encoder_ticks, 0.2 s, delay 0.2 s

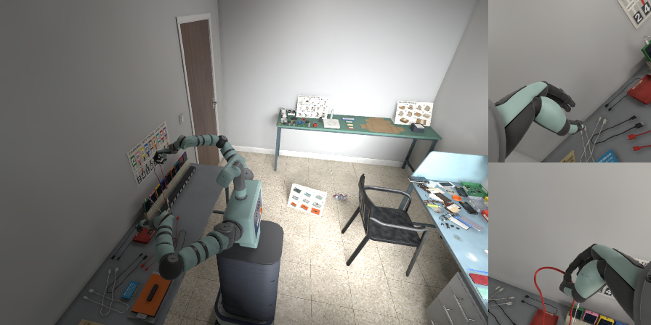R joints 116 69 -74 96 104 -61 94, 560 -94 1348, 23 60 -77, 97 -9 23, 0, tips 15 32 90, 16 43 91, 6 37 54. L joints 101 89 -84 132 71 -73 102, 496 239 1146, 34 0 -94, -94 0 -34, 28, tips 13 -19 105, 18 -60 105, 4 -60 105. Torso joints 276. Base. Camera -208 960 2147, 18 -81 -55, -98 -21 -1
3368,2834,1210,3140,3234,1351,3122,0,15,32,90,16,43,91,6,37,54,3199,3064,1090,3551,2853,1214,3206,28,13,-19,105,18,-60,105,4,-60,105,276,0,0,2048

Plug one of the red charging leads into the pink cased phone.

3401,2598,1191,2946,3159,1348,3178,0,15,35,89,17,40,89,6,37,54,3200,3066,1090,3553,2854,1214,3206,28,13,-19,105,18,-60,105,4,-60,105,276,0,0,2048
